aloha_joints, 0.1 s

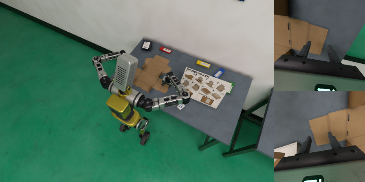R joints 92 51 -106 104 -88 72 -126, 437 -207 79, 0 11 -99, 3 99 11, 56. L joints 84 61 -95 96 -88 77 -148, 451 304 78, -1 -11 -99, 3 99 -11, 56. Torso joints 448. Base. Camera -351 -491 1459, 37 33 -87, 54 -84 -9
[1.469, 1.070, -1.653, 1.673, -1.538, 1.351, -2.577, 0.51, 1.613, 0.884, -1.842, 1.810, -1.534, 1.249, -2.205, 0.50, 0.448, 0.000, 0.000, 0.000]

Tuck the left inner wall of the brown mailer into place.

[1.455, 1.024, -1.674, 1.610, -1.574, 1.328, -2.586, 0.51, 1.592, 0.842, -1.860, 1.747, -1.564, 1.242, -2.218, 0.50, 0.449, 0.000, 0.000, 0.000]
